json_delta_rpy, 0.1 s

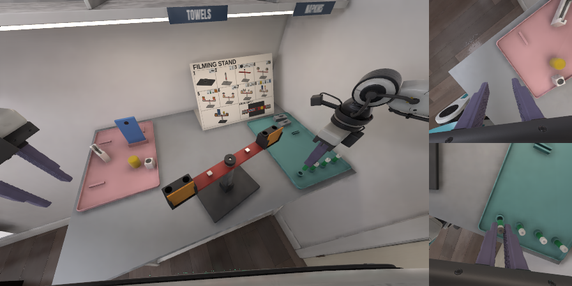R 409 -345 955, 0 0 -100, 53 -85 0, 13. L 300 340 1057, 0 0 -100, 98 -19 0, 45. Base. Head -3 48. Camera 149 -4 1354, 67 -3 -74, -5 -100 0

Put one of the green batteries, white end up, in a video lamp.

{"right": {"position": {"x": -0.4, "y": 3.5, "z": 13.1}, "grip": 0.06}}
